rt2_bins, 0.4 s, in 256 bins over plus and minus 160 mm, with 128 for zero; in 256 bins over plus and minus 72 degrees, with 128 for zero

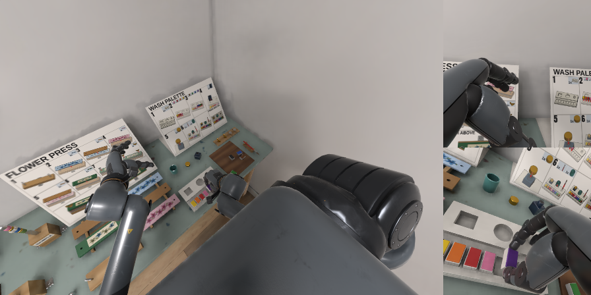R 367 -187 858, 7 14 -99, 98 -18 4, 13, tips 17 26 123, 25 67 125, 6 45 64, -14 43 56. L 548 -6 1073, 42 -64 -65, -91 -29 -30, 96, tips 17 13 122, 29 -106 123, 6 -107 125, -18 -107 121. Base. Camera 108 -45 1534, 48 -38 -79, -62 -78 0

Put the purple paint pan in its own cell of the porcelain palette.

0 128 131 122 128 128 127 255 128 128 128 128 128 128 128 128 128 128 128 128 128 128 128 128 128 128 0 128 128 128 128 128 128 128 128 128 128 128 128 128 128 128
